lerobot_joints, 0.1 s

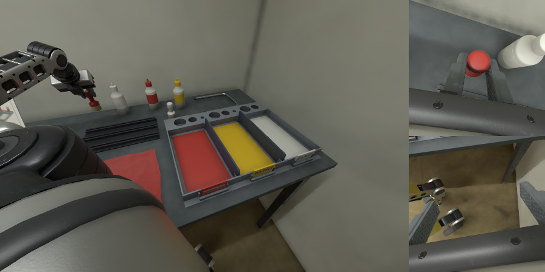R joints 84 67 -57 123 109 -81 -10, 378 -172 1046, 20 51 -84, 93 -36 0, 110. L joints 94 119 -85 82 69 -66 31, 185 796 969, 24 55 -80, 91 -41 0, 26. Torso joints 351. Base. Head 42 42. Camera 102 56 1231, 55 50 -67, 67 -74 0
{"right_j1.pos": 83.6, "right_j2.pos": 67.1, "right_j3.pos": -57.2, "right_j4.pos": 123.0, "right_j5.pos": 109.1, "right_j6.pos": -81.0, "right_j7.pos": -9.9, "right_grip.pos": 100, "left_j1.pos": 93.5, "left_j2.pos": 119.3, "left_j3.pos": -85.0, "left_j4.pos": 81.8, "left_j5.pos": 68.8, "left_j6.pos": -65.8, "left_j7.pos": 31.1, "left_grip.pos": 24, "t1.pos": 351.4, "forward.pos": 0.0, "left.pos": 0.0, "turn_left.pos": 0.0, "pan.pos": 42.0, "tilt.pos": 42.0}

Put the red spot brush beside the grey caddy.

{"right_j1.pos": 83.9, "right_j2.pos": 66.9, "right_j3.pos": -57.1, "right_j4.pos": 122.8, "right_j5.pos": 109.4, "right_j6.pos": -81.4, "right_j7.pos": -9.7, "right_grip.pos": 100, "left_j1.pos": 93.1, "left_j2.pos": 124.0, "left_j3.pos": -83.4, "left_j4.pos": 93.1, "left_j5.pos": 69.4, "left_j6.pos": -68.2, "left_j7.pos": 33.9, "left_grip.pos": 15, "t1.pos": 348.6, "forward.pos": -0.1, "left.pos": 0.0, "turn_left.pos": 0.0, "pan.pos": 42.0, "tilt.pos": 42.0}
